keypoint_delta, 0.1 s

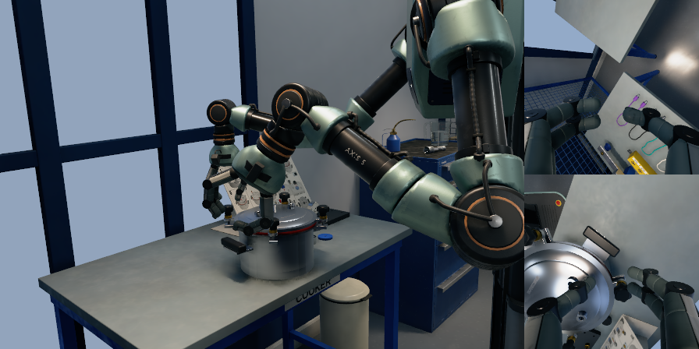R -110 319 1269, 1 100 0, -97 1 23, 41, tips 0 -29 146, 12 29 147, -12 28 147. L -73 239 763, -56 82 15, 79 58 -21, 25, tips 0 22 130, 12 -20 131, -12 -20 130. Base. Camera 556, -1 20 98, 100 4 0

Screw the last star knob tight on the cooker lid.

R505497498504501499495501501t500500500i500501500m500501500 L506498498499500501499500501t500501500i500500500m500500500 B531491473
